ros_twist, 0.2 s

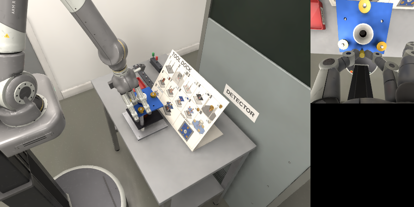R 449 23 1023, 17 1 -99, 2 -100 0, 9, tips 0 -18 175, 30 109 169, 0 14 178, -30 114 166. Base. Camera 211 -651 1792, 31 58 -75, 88 -48 -1

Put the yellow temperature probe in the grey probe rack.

twist: {linear: {x: 0.004, y: -0.001, z: 0.146}, angular: {x: 0.00, y: 0.00, z: 0.00}}
gripper: {position: 0.000}
thumb: {thumb_x: 0.000, thumb_y: 0.000, thumb_z: 0.000}
index: {index_x: 0.000, index_y: -0.006, index_z: 0.005}
middle: {middle_x: 0.000, middle_y: 0.000, middle_z: 0.000}
ring: {ring_x: 0.000, ring_y: -0.023, ring_z: 0.012}
cmd_vel: {linear: {x: 0.000, y: 0.000}, angular: {z: 0.00}}
